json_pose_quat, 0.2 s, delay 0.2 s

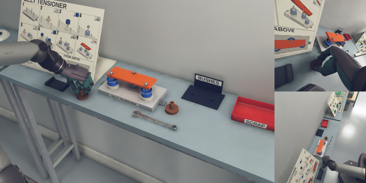R 534 164 912, 0 0 -100, 72 -70 0, 12, tips 15 30 125, 24 56 126, 6 60 125, -10 40 66, -21 39 59. Base. Camera -100 -523 1641, 64 43 -64, 52 -85 -6
{"arm": {"position": [0.534, 0.164, 0.912], "rotation": [0.001, -0.921, -0.389, 0.000], "gripper": 0.012, "thumb": [0.015, 0.030, 0.125], "index": [0.024, 0.056, 0.126], "middle": [0.006, 0.060, 0.125], "ring": [-0.010, 0.040, 0.066], "little": [-0.021, 0.039, 0.059]}, "base": [0.000, 0.000, 0.000]}

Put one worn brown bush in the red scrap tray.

{"arm": {"position": [0.534, 0.164, 0.918], "gripper": 0.000, "thumb": [0.016, 0.040, 0.122], "index": [0.023, 0.053, 0.123], "middle": [0.006, 0.056, 0.123], "ring": [-0.010, 0.040, 0.061], "little": [-0.020, 0.040, 0.055]}}
